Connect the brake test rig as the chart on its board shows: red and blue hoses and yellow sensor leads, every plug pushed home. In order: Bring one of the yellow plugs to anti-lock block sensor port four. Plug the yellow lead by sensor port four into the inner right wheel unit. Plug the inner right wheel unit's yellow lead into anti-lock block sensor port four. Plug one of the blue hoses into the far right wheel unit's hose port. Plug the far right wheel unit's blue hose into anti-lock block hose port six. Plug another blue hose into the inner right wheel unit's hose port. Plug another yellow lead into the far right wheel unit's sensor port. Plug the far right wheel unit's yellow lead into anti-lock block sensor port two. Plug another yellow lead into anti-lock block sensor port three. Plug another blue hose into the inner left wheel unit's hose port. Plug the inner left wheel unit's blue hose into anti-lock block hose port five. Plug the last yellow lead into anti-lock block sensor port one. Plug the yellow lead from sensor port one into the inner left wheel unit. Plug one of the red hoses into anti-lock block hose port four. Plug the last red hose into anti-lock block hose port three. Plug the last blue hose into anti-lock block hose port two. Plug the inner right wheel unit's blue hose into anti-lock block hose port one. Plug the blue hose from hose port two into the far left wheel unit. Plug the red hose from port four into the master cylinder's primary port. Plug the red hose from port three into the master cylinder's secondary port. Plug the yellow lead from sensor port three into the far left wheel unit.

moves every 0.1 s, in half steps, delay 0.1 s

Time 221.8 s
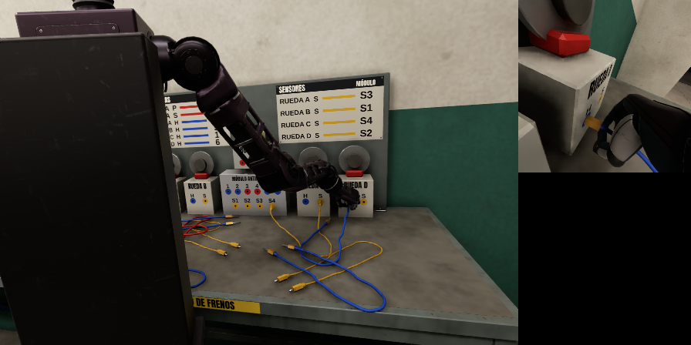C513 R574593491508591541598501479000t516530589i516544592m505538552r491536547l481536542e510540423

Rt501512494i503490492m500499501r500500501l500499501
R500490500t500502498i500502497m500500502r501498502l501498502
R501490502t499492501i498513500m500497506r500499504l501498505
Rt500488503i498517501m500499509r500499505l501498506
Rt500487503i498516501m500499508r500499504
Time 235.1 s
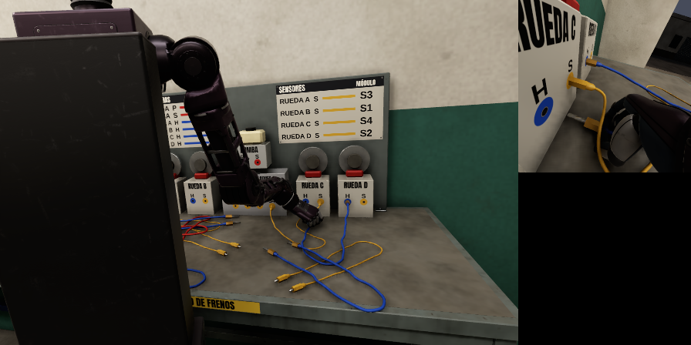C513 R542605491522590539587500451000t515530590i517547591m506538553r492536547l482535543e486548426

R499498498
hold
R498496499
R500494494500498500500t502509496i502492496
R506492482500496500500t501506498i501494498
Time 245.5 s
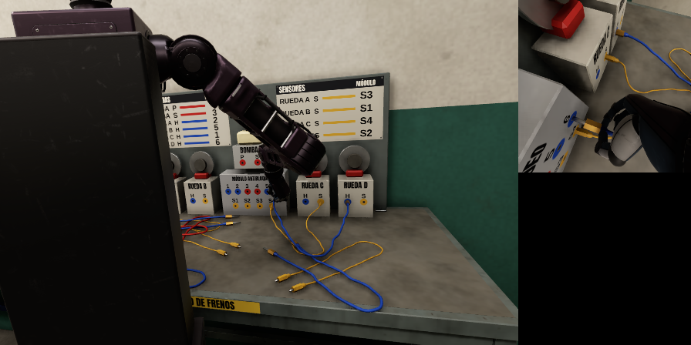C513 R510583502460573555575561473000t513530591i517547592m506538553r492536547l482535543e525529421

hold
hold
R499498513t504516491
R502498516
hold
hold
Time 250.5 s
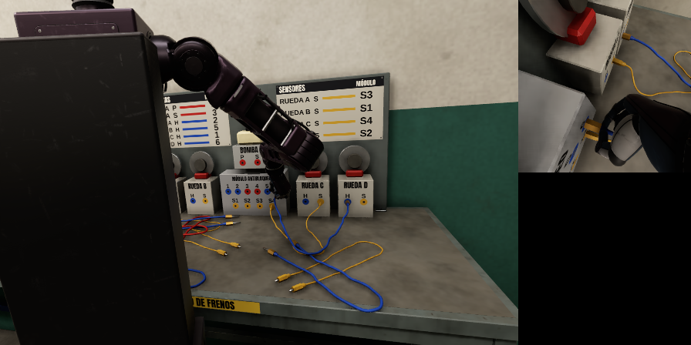C513 R511581507460573555575561473000t513531591i516547592m506538553r492536547l482535543e525527425

R494500493
hold
R494500493
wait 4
R495500495t502514492i502487491m500500501r499500501l500500501
R497500497t501505496i500496496m500499504r500498502l501498502
Rt500495499i499507499m500500505r500498505l500499504
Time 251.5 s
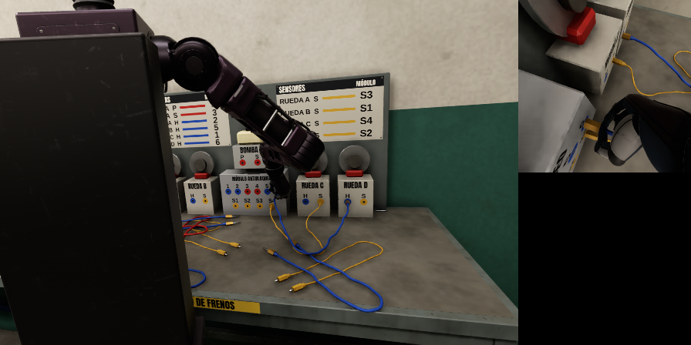C513 R511581506460573555575561474000t514530591i516547592m506538553r492536547l482535543e525527424

R497500497t500491501i498510500m500498507r500498507l500499504
Rt500490502i499511501m500499506l500499503
Rt500493501l500500502
Rt500498499i500502500r500500502
Rl500500501
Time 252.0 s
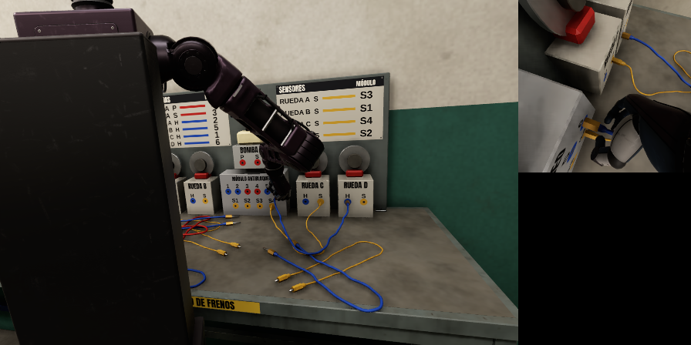C513 R511582506460573555575561474013t514521592i514558592m506536561r492533554l482533548e525528424

Rl500500501
R501490496l501499502
R508478490e519482493
R513468480499498498500e536464487
R517470469500494494500e542458481
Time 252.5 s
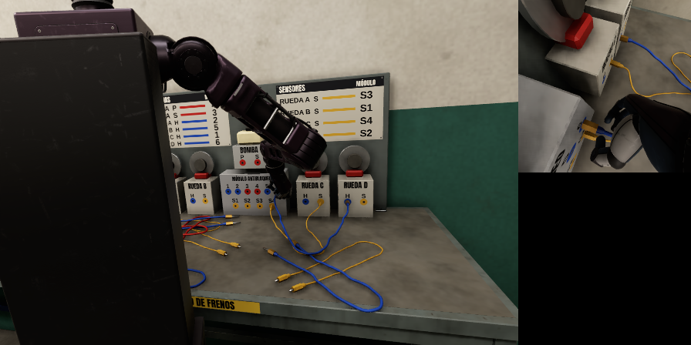C513 R512579505460573555575561474013t514521590i514558592m506536562r492533556l482533550e526526423

R515478455501490487500e540462471
R509488446499486482500e534468464
R503494439498484478500e530470465
R497498435499482473500e528468466
R497500433499480473500e526468466
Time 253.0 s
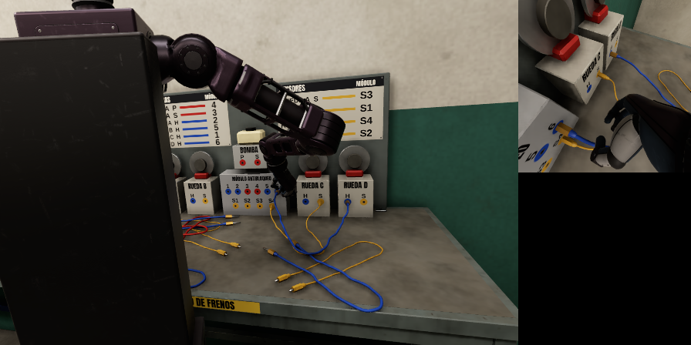C513 R515575492465578551585550482013t514521590i514558592m506536562r492533556l482533550e536517416

R499502434500480475500
R502508435498480478500
R504516437498480478500e514480465
R506522436500480477500e510486466
R506526434500480475500e509486471
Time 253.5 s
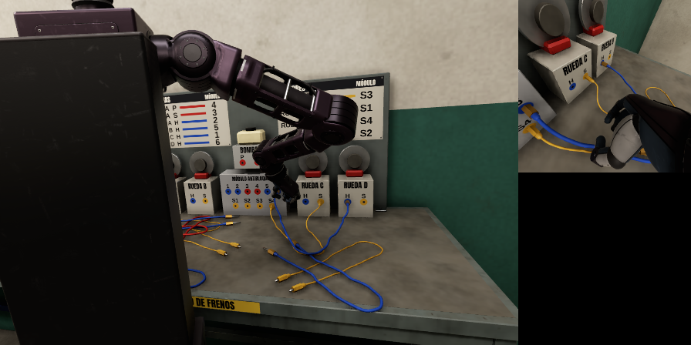C513 R517578476474585546595530498013t514521590i514558592m506536562r492533556l482533550e541510408

R504526435500480477500e507488473
R504526435501482479500e503496464
R503526433501482481500e497508449
R503528433502484483500e490518437
R502532437502486485500e483524428
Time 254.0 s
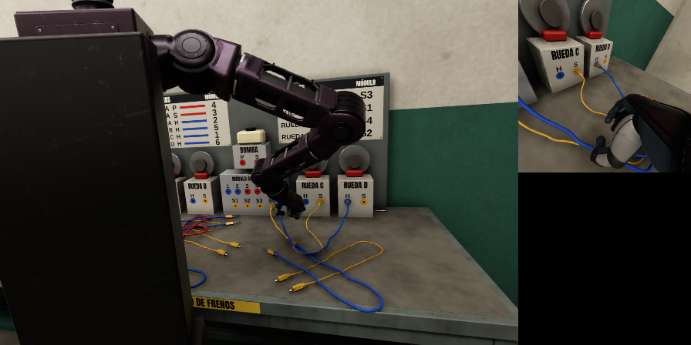C513 R519584459483589543598512515013t514521590i514558592m506536562r492533556l482533550e542509398

R501534440503488487500e476528424
R500532446501490487500e473526427
R501526456501492489500e473520437
R499516471500494494500e480514456
R499508488e490506478
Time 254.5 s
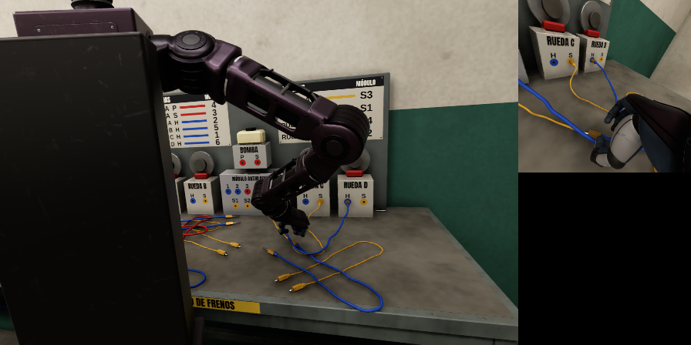C513 R520592445488590543597502524013t514521590i514558592m506536562r492533556l482533550e537515381

Re497502495
hold
hold
hold
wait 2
R497500503
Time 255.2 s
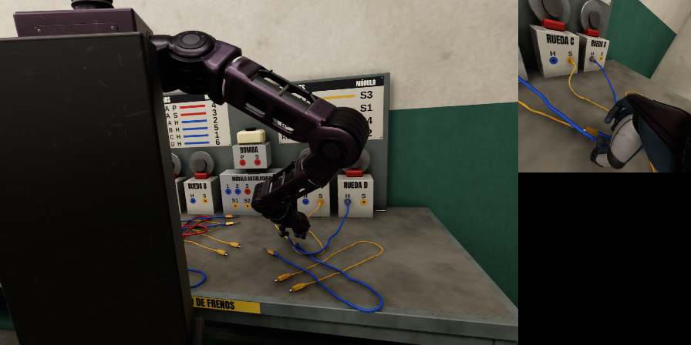C513 R520592444488590543597501525013t514521590i514558592m506536562r492533556l482533550e535515378

hold
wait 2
R498502501t500501500i500498499
R499506496501500498500t501506498i501493497m500500499r500501498l500500499
R498508494t500502499i500497499m500500501r500501500l499500500e490508486
R498510494t501508498i501493498m500500499r500501498l500500499e487510483
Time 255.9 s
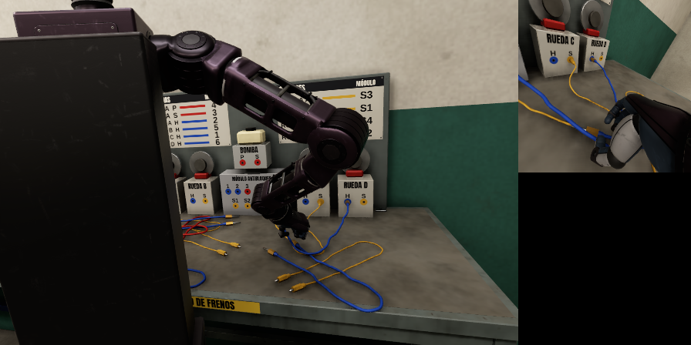C513 R520593444488590543597501525012t514522590i514557591m506536562r492533556l482533550e535516377

R498510494t500500501i500500501m500500501r500500501l500500501e488510485
R498510494500502500500t501505499i501495499m500501498r500500499l501500499e488508487
R499508496t500497502i499504502m500500501r500500501l500500501e491508490
R499510496r500500501
R498510494
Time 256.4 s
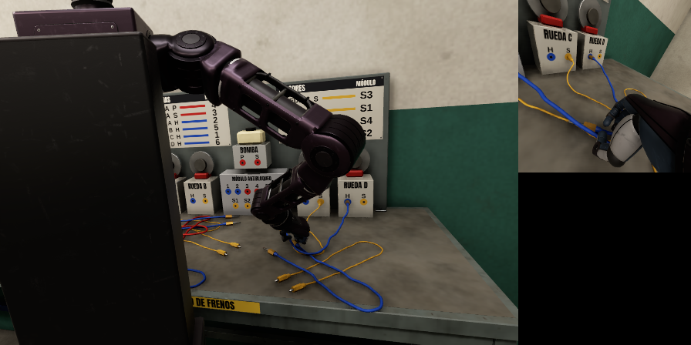C513 R520596443489589543597500524003t515528589i515551590m506537561r492534554l482533549e532518374

R500510494
R498510494
R499510496t500499500
R498512499499502498500
R498512501
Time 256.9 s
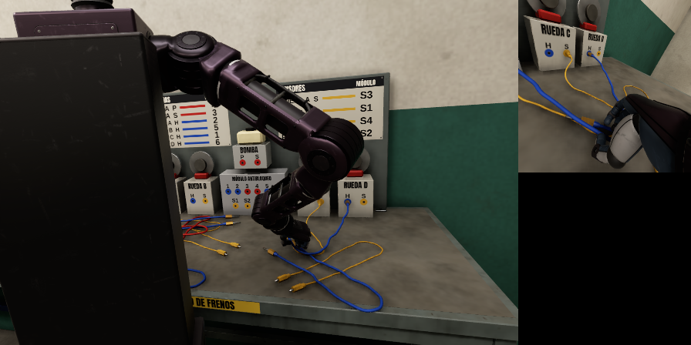C513 R520598441489589543597500524008t515525591i514555592m506536562r492534556l482533550e531520372

R497512503
R496512501
R498512501
R498510501
R499512502
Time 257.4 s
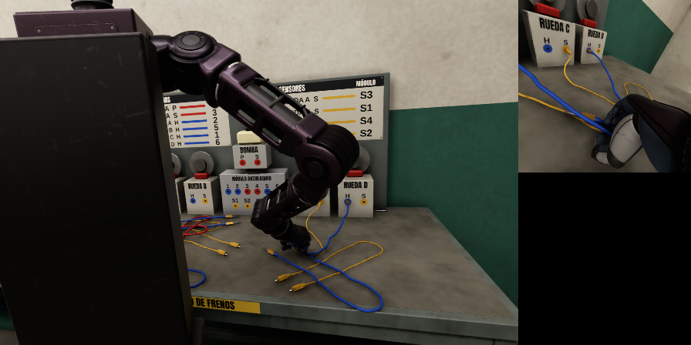C513 R520602441490590543597500523009t515524591i514555592m506536562r492534556l482533550e529522372

R498510501
R498508501
R498508501
hold
R498504501
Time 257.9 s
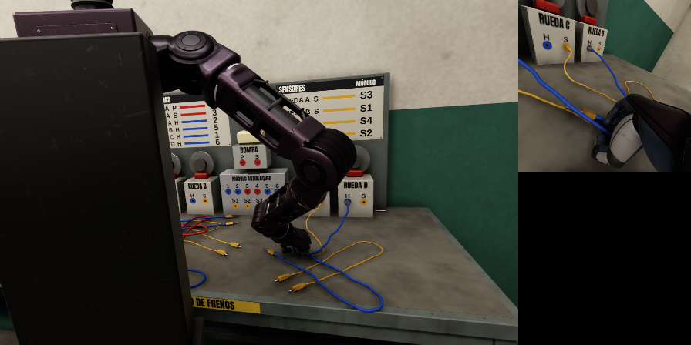C513 R520604441490590543597499523009t515524591i514555591m506536562r492534556l482533550e527524372

R498500501r500499500
hold
Ri500500501
R498500501
hold
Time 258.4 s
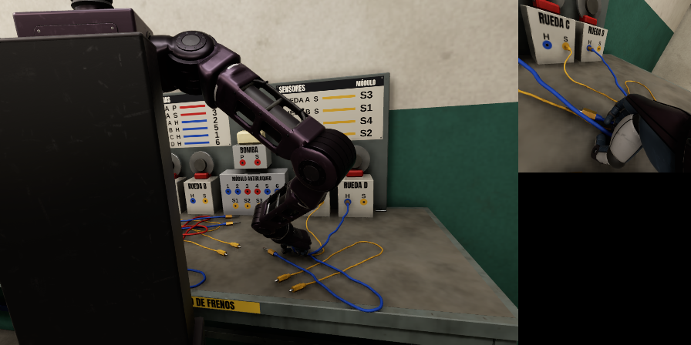C513 R520604441490590543597499523009t515524591i515555591m506536562r492533556l482533550e527524372

hold
Rt500504500i500496500
Rt500505500i501495500r500501500
Ri501495500
Ri501495500
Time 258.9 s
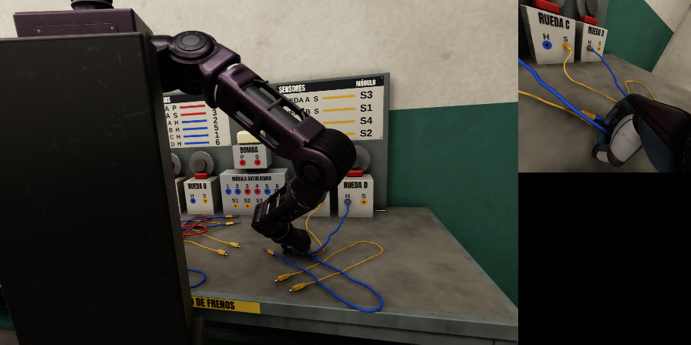C513 R521604441490590543597499523006t515526591i515553592m506536562r492533556l482533550e527524372

Ri500495500
Rt500501500i500495500
Rt500497500i501494500
Ri501494499
Ri501494499
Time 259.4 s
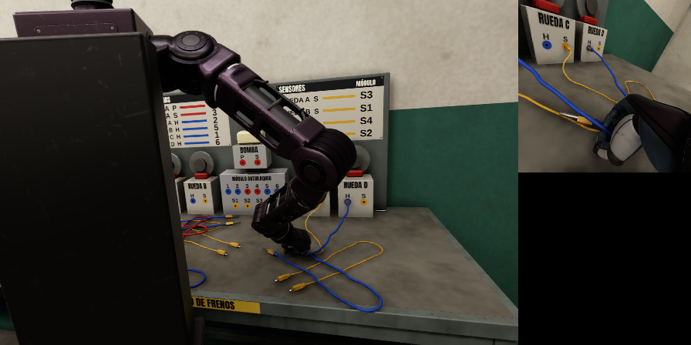C513 R521604441490590543597499523000t515528591i516546592m506536562r492534556l482533550e527524372

Rt500498500i501495499
Rt500501500i500497499
Rt500505499i500497498r500500499l500500499
Rt500508497i500495496m500500498r500500497l501500498
Rt500509497i501494496m500500497
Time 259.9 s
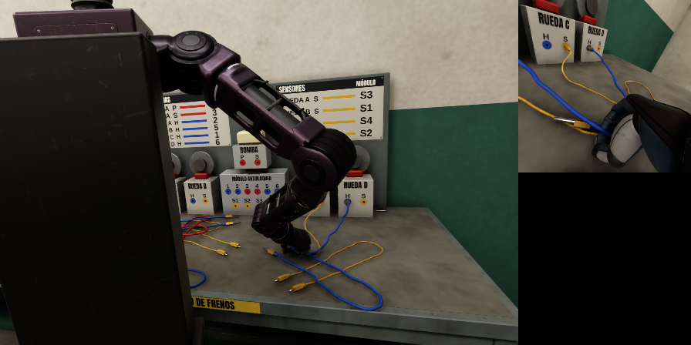C513 R520604441490590543597500523000t515526591i516542592m506536562r492534555l482533550e527524372

Rl501500498
Rm500500497r500500498l501500498
Rm500500497r500500498
Rr500500498l500500498
R499498502m500500497r500500498l500500498
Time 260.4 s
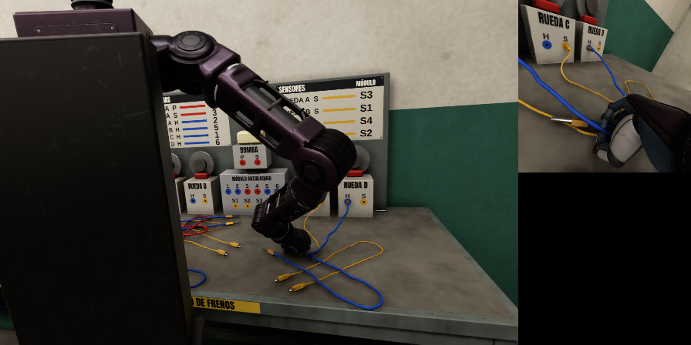C513 R520604441490590543597500523000t515527591i519542592m506536558r492534552l483533547e527524372

R498488501r500500498
R498478499m500500497r500500498l500500498
R498472501r500500498
R501472504m500501498
R508478508r500501498l500501499
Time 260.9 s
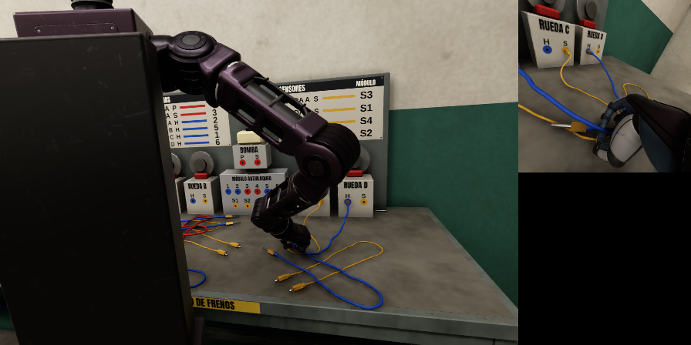C513 R521600441490590543597500523000t515528591i519542592m506536554r492534549l482533544e529521372

R518486512
R531490517m500501499
R539492521r499501499l500501499e525476523
R540496520
R537500521501500502500
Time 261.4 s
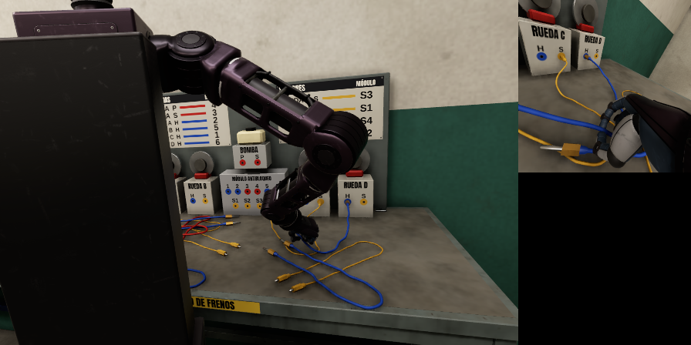C513 R527596444490590543597500523000t515528591i519542592m506538552r492535547l482534543e533517374

R534506518r500501500
R531510517
R524514514
R518518512
R509520510
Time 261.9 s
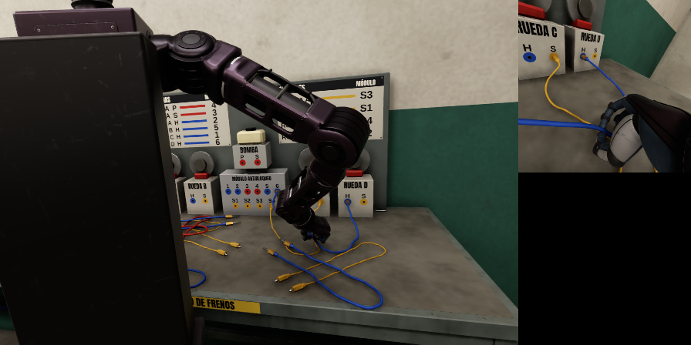C513 R536599448489589544597501523000t515528591i519542592m506538552r491536547l482535543e535515378

R504518507
R501510504
R498504501
hold
hold
hold
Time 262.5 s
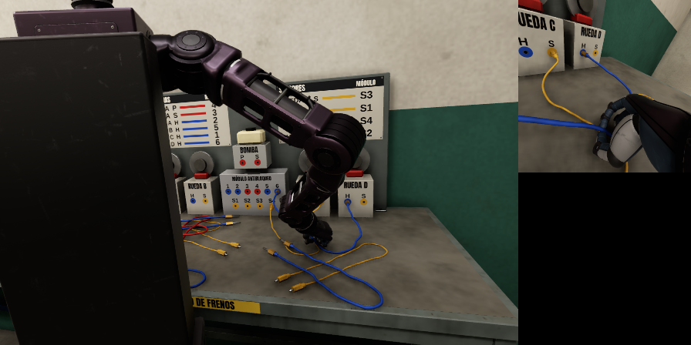C513 R537602449489589544597501523000t515528591i519542592m506538552r491536547l482535543e534518379

Rt500506498i498495497m500500501l500500501
Rt500501499i498503499m500499504r500500503
Rt499496500i497512500m500500507r500498506l500499504
Rt499494501i498514500m500498506r500498507l501498506
Rt499493501i498513500m500500505
Rt500495500i499506500m500499504r500499503
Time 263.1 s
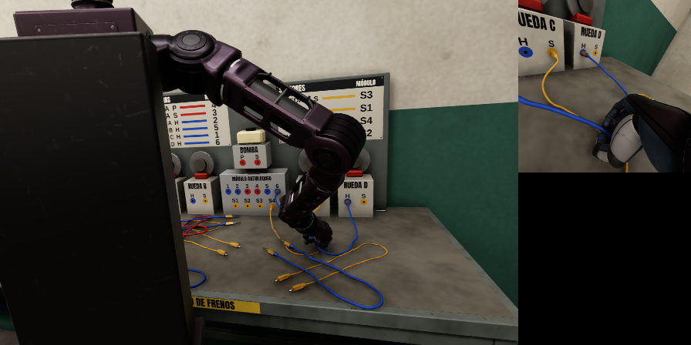C513 R537602449489589544597501523007t514525591i515552592m506537558r492534552l482534546e534518379

hold
Ri500499500r500500501l500500501
hold
hold
R492498500
R485496500t501501499
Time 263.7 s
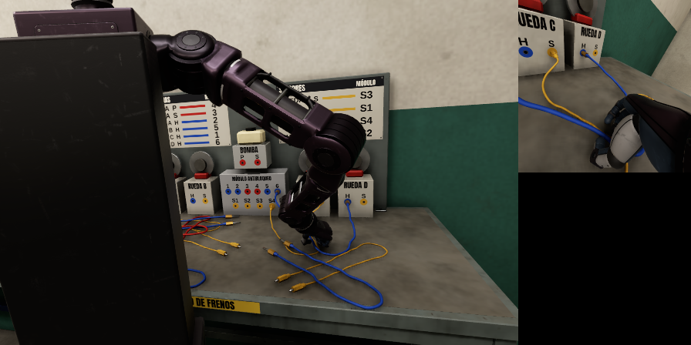C513 R537602449489589544597500523014t514520591i514557592m506536562r492534556l482533550e534518379

R485484498e509490502
R487472499t501502500
R489472499498494501500
R485480500498488501500
R477488500499482498500t500501500
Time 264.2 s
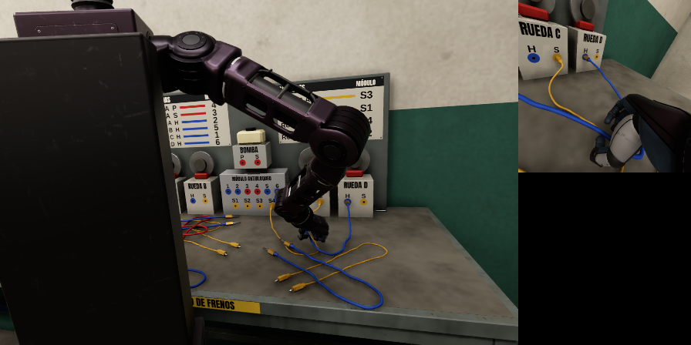C513 R534597448488590543597501525013t515521590i514557592m506536562r492534556l482533550e536515378

R469492500499480498500
R462494498500478500500
R458494497500478500500
R459498494500480500500e502494501
R461500494500484500500
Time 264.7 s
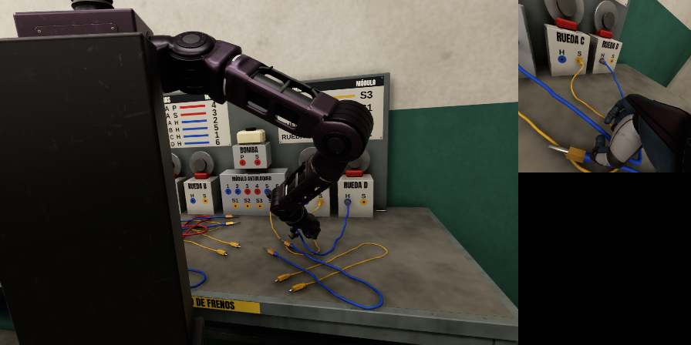C513 R526596447481590540591500542012t515522590i514557592m506536562r492534556l482533550e537513378

R464504491500490500500
R466508488
R472510487
R479508489
hold
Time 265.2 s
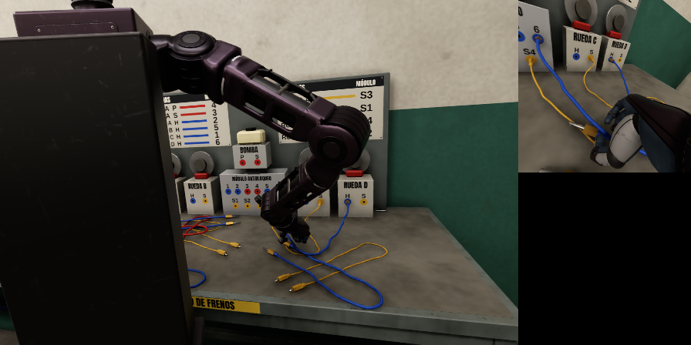C513 R518597444479590539588500547012t515522590i514557592m506536562r492534556l482533550e535515376

hold
hold
R496502501499498502500t499499500i500501500
R494504500496496507500
R491506498494494510500
R490506501494494510500t500499500
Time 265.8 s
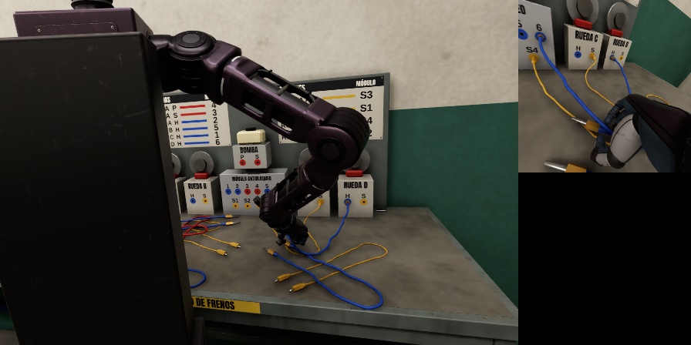C513 R517598444477590537587503549013t514522590i514557592m506536562r492534556l482533550e535515375

R490504501494494510500
R492504500494494510500
R491506498496494509500
R493510498497498505500
R496510499
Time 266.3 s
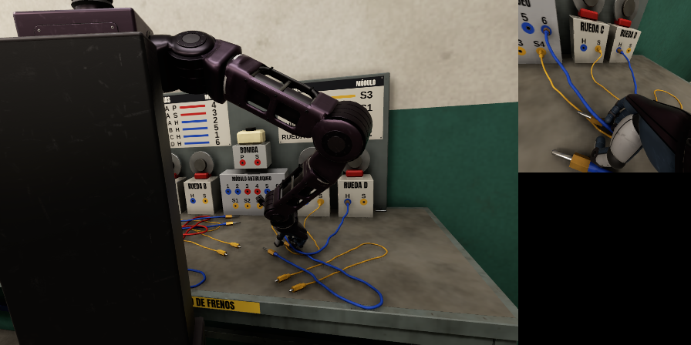C513 R515599443467589532584512553014t514521590i514558592m506536562r492534556l482533550e537513378

R499508502
R501506504
R503504505501500498500
R505504505503500495500
R505504505503500495500
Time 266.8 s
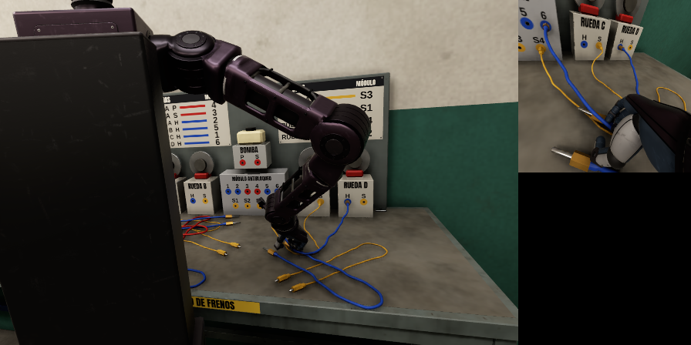C513 R515601443467589532584512553014t514521590i514558591m506536562r492534556l482533550e536514378

R506506507503500495500e499504504
R506508507e500506506
R499500502500500500500i499502501
R496496499500500500500
hold
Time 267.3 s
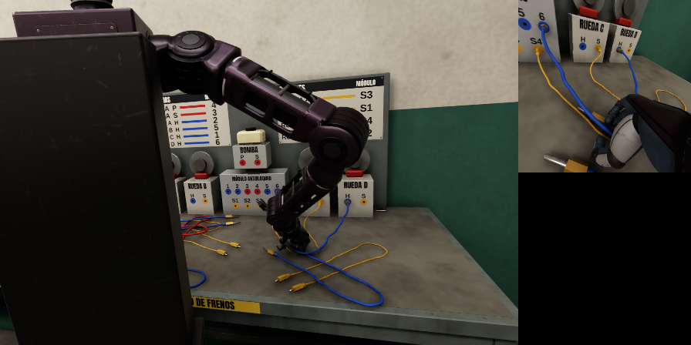C513 R517602444469589534584509553013t514521590i514557591m506536562r492534556l482533550e536515378

hold
Ri500501501
hold
hold
hold
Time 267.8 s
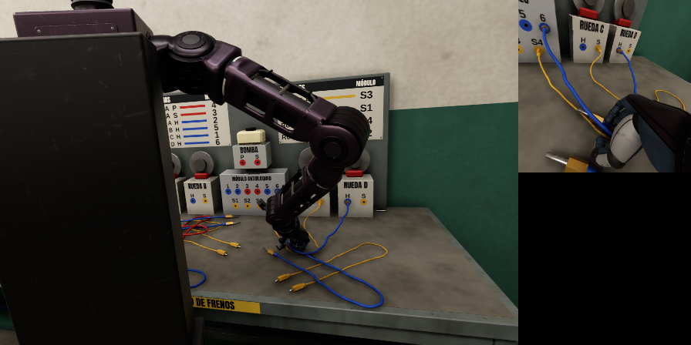C513 R516602444470589534585509553014t514521590i514558592m506536562r492534556l482533550e536515377

hold
hold
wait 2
R499492502499500498500i499500500
R499480502
R501470504501500498500i500500499
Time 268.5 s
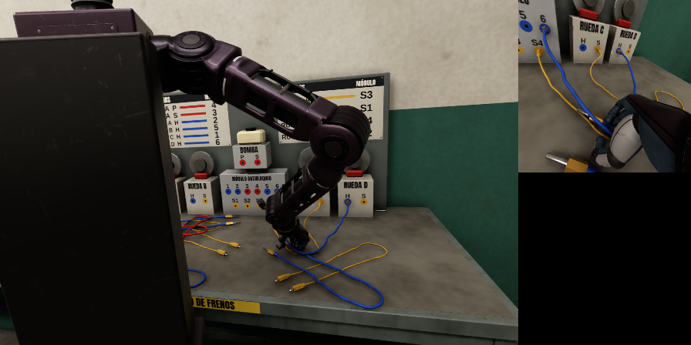C513 R516601444470589534585508553014t514521590i514559592m506536562r492534556l482533550e536515377

R504464507501500498500i500499499
R512464513504500493500
R520468520506500490500
R525480524506502490500
R528490530504502493500
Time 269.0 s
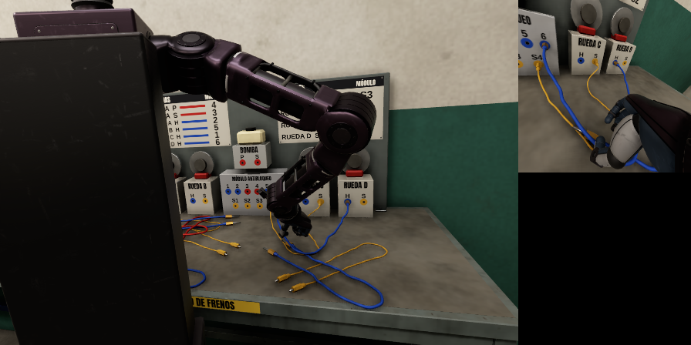C513 R520592447475590537585502553014t514521590i514558591m506536562r492534556l482533550e539509378

R529498534
R528502536
R529504534
R527506530e507498527
R525514524
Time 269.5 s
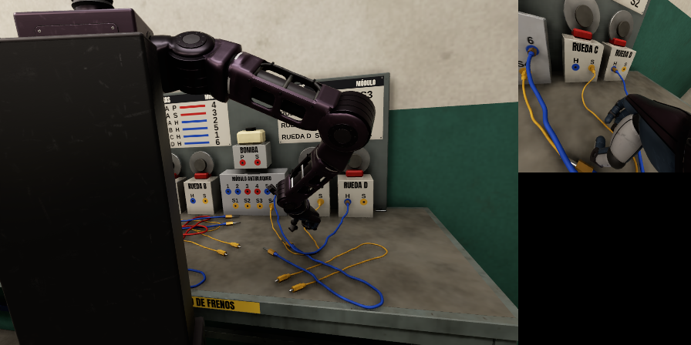C513 R528592455477590538585500552014t514521590i514558591m506536562r492534556l482533550e540509383

R524524521
R511534512
R496538501
R481526491
R471512483
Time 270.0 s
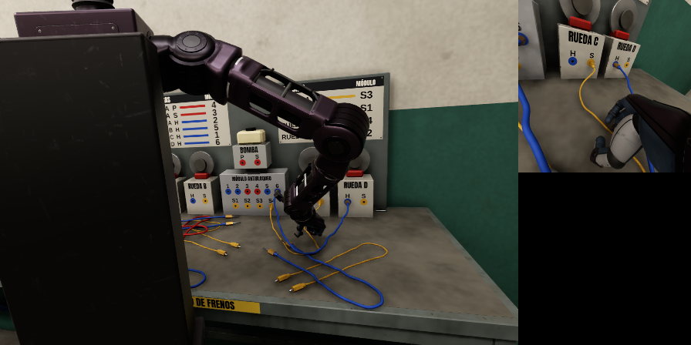C513 R531599458477590538585500552014t514521590i514558591m506536562r492534556l482533550e538514385

R465502476
R463500470e491504482
R465500468
R467500469
R474500474
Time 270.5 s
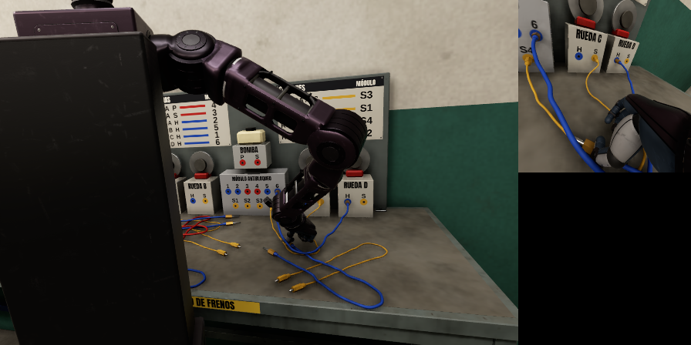C513 R523601451477590538585500552014t514521590i514558591m506536562r492534556l482533550e535517380

R482498480
R491500488
hold
R498500499
hold
Rt498499500
R500502500497500503500
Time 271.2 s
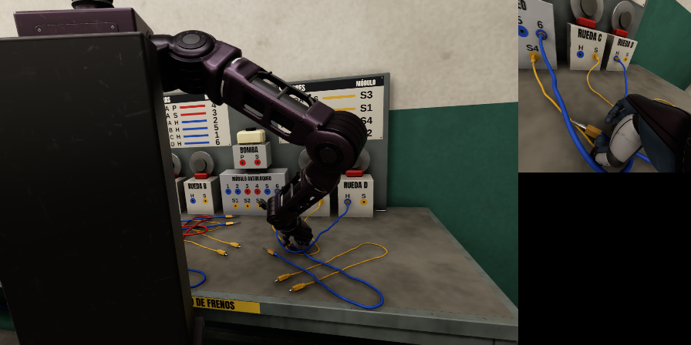C513 R520601448477590538585500552013t515522590i514558591m506536562r492534556l482533550e534517377

R502506499492500510500t498498501
R504510499491500515500
R502512499494500510500
R500510500
R496508499
